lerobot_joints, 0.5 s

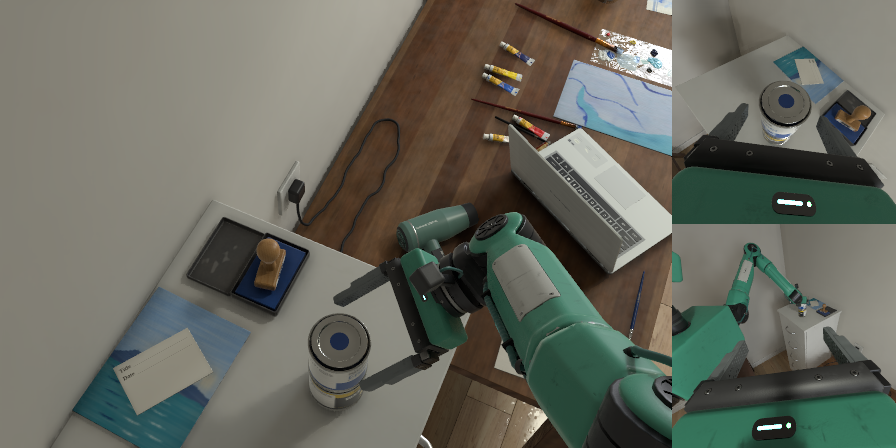R joints 72 30 -21 106 -53 83 -21, 458 -96 477, -26 93 -26, 96 28 3, 110. L joints 1 122 -31 126 -127 77 132, 370 673 138, 6 79 -61, 100 -8 0, 100. Torso joints 942. Camera 59 837 981, 48 -20 -86, -34 -94 2
{"right_j1.pos": 71.8, "right_j2.pos": 29.8, "right_j3.pos": -20.9, "right_j4.pos": 105.7, "right_j5.pos": -52.9, "right_j6.pos": 83.4, "right_j7.pos": -21.2, "right_grip.pos": 100, "left_j1.pos": 0.9, "left_j2.pos": 122.0, "left_j3.pos": -31.0, "left_j4.pos": 126.4, "left_j5.pos": -127.5, "left_j6.pos": 77.5, "left_j7.pos": 132.3, "left_grip.pos": 91, "t1.pos": 941.6}

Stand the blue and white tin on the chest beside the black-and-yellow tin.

{"right_j1.pos": 71.8, "right_j2.pos": 29.8, "right_j3.pos": -20.9, "right_j4.pos": 105.8, "right_j5.pos": -52.8, "right_j6.pos": 83.4, "right_j7.pos": -21.2, "right_grip.pos": 100, "left_j1.pos": -0.7, "left_j2.pos": 119.4, "left_j3.pos": -34.5, "left_j4.pos": 121.0, "left_j5.pos": -131.5, "left_j6.pos": 73.1, "left_j7.pos": 131.8, "left_grip.pos": 91, "t1.pos": 941.8}
